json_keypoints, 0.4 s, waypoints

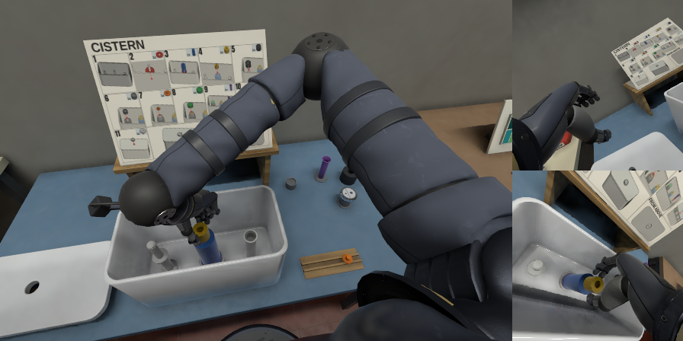R 382 -23 201, -25 -3 -97, 86 -47 -21, 41, tips 15 19 124, 24 75 125, 6 75 125, -10 42 58, -22 41 53. L 429 382 364, 47 -36 -81, -77 28 -57, 65, tips 15 -6 124, 21 -86 126, 4 -87 126, -13 -87 122, -27 -87 110. Base. Head -26 49. Camera 120 -33 670, 59 -28 -76, -44 -90 0
{"right": {"points": [412.7, -19.9, 316.8, 356.2, -9.0, 207.2, 408.2, -37.3, 194.4], "thumb": [14.8, 19.1, 124.3], "index": [24.1, 74.7, 125.3], "middle": [6.0, 74.6, 125.1], "ring": [-9.9, 41.6, 58.4], "little": [-21.6, 40.6, 52.5]}, "left": {"points": [372.4, 424.9, 460.5, 396.1, 393.7, 339.4, 461.7, 369.9, 388.3], "thumb": [15.1, -6.5, 124.1], "index": [20.7, -86.4, 125.9], "middle": [3.9, -87.0, 125.6], "ring": [-12.6, -87.1, 121.9], "little": [-27.0, -87.3, 109.7]}, "base": [0.0, 0.0, 0.000], "head": [-0.452, 0.861]}

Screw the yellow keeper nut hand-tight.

{"right": {"points": [397.3, 1.5, 317.7, 353.1, -35.5, 208.0, 409.1, -11.8, 195.1], "thumb": [14.9, 18.1, 124.3], "index": [24.0, 75.3, 125.3], "middle": [6.0, 75.4, 125.0], "ring": [-9.9, 39.2, 64.4], "little": [-21.5, 38.9, 58.6]}, "left": {"points": [372.3, 424.6, 460.6, 396.1, 393.4, 339.4, 461.7, 369.7, 388.3], "middle": [3.8, -86.8, 125.6], "ring": [-12.6, -86.9, 121.9], "little": [-27.0, -89.4, 108.9]}, "head": [-0.449, 0.861]}
